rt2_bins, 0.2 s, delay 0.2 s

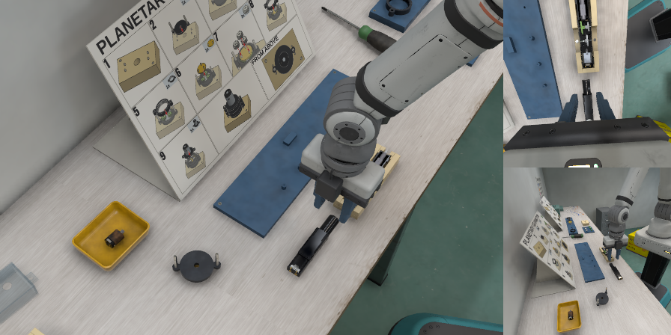R 465 -49 65, 0 0 -100, -90 44 0, 34. Base. Camera 529 542 955, 6 -58 -81, -99 -15 3

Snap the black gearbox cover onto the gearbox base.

0 131 135 115 128 128 128 175 128 128 128
